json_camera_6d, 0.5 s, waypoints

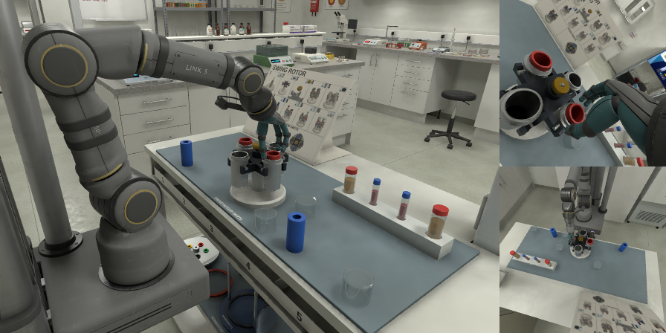R 53 -38 816, 3 92 40, 65 -32 69, 49, tips 12 8 105, 18 70 105, 3 70 105. Base. Camera 462, 1 -91 -42
{"arm": {"position": [0.053, -0.038, 0.816], "rotation": [-0.757, -0.242, 0.608, 0.653, -0.318, 0.687], "gripper": 0.049, "thumb": [0.012, 0.008, 0.105], "index": [0.018, 0.070, 0.105], "middle": [0.003, 0.070, 0.105]}, "base": [0.000, 0.000, 0.000]}

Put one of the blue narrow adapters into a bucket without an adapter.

{"arm": {"position": [0.074, -0.015, 0.735], "rotation": [-0.757, -0.256, 0.601, 0.653, -0.313, 0.689], "gripper": 0.050, "thumb": [0.012, 0.008, 0.105], "index": [0.017, 0.070, 0.105], "middle": [0.004, 0.071, 0.105]}, "base": [0.000, 0.000, 0.000]}
